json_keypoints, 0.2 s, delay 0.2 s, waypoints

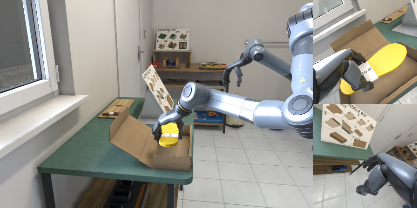R 500 -145 206, -1 0 -100, 100 0 -1, 60, tips 16 8 124, 27 85 125, 6 85 125, -16 85 121. L 437 401 87, 8 -21 -97, -84 -53 4, 63, tips 17 -8 124, 27 -88 125, 6 -88 125, -16 -87 121. Base. Camera -180 1048 489, 70 -65 -29, -68 -73 -1
{"right": {"points": [501.4, -144.9, 325.6, 460.4, -144.7, 205.9, 540.4, -144.9, 205.3], "thumb": [16.4, 8.4, 123.5], "index": [27.0, 85.0, 124.6], "middle": [5.6, 84.9, 124.9], "ring": [-16.1, 85.5, 120.5]}, "left": {"points": [426.8, 425.9, 204.1, 401.6, 378.5, 89.1, 471.6, 422.8, 85.4], "thumb": [16.7, -8.4, 123.7], "index": [27.3, -88.2, 125.1], "middle": [5.6, -87.7, 124.8], "ring": [-16.1, -86.7, 121.1]}, "base": [0.0, 0.0, 0.000]}

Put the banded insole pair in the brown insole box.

{"right": {"points": [501.7, -145.1, 325.5, 460.8, -144.6, 205.8, 541.1, -144.8, 205.3], "thumb": [16.5, 8.0, 123.5], "index": [26.8, 85.2, 124.6], "middle": [5.6, 85.1, 124.9], "ring": [-15.9, 85.7, 120.5]}, "left": {"points": [424.0, 420.5, 148.1, 404.9, 376.2, 32.9, 463.0, 413.6, 29.6], "thumb": [17.7, -28.3, 121.7], "index": [26.5, -77.5, 125.1], "middle": [5.6, -81.2, 123.8], "ring": [-16.1, -84.2, 121.1]}, "base": [-1.0, 0.0, 0.000]}
